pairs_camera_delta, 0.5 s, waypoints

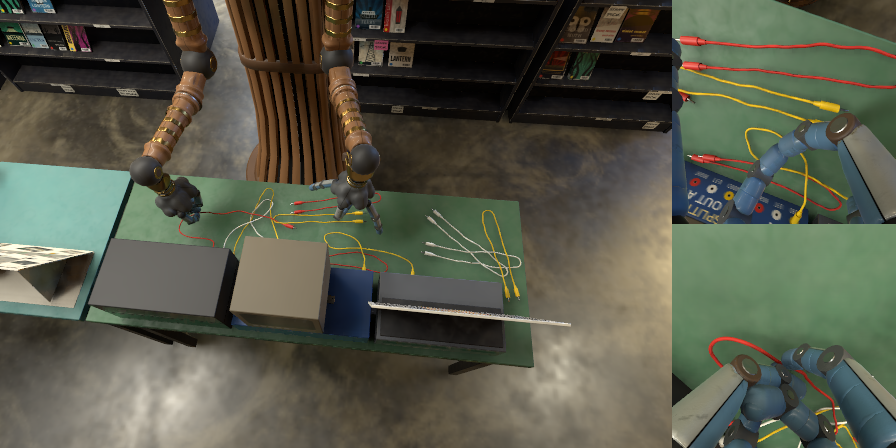R -472 -38 1356, 16 37 91, 95 -32 -3, 0, tips 0 17 153, 9 0 177, 0 -24 111, -10 0 176. L 31 -46 1313, -16 44 89, 54 -71 45, 0, tips 0 6 162, 131 0 169, 0 -8 162, -129 0 169. Base. Camera 2061, -3 -41 -91

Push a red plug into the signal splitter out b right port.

R: position x=+0 y=+0 z=+0 thumb thumb_x=+0 thumb_y=+2 thumb_z=+0 index index_x=-11 index_y=+0 index_z=-6 middle middle_x=+0 middle_y=-1 middle_z=+2 ring ring_x=+11 ring_y=+0 ring_z=-6 | L: position x=-2 y=+8 z=+30 rotation rx=+2.2 ry=-2.7 rz=-18.9 grip=+1 thumb thumb_x=+0 thumb_y=-8 thumb_z=-6 index index_x=-12 index_y=+0 index_z=+6 middle middle_x=+0 middle_y=+12 middle_z=-9 ring ring_x=+12 ring_y=+0 ring_z=+7
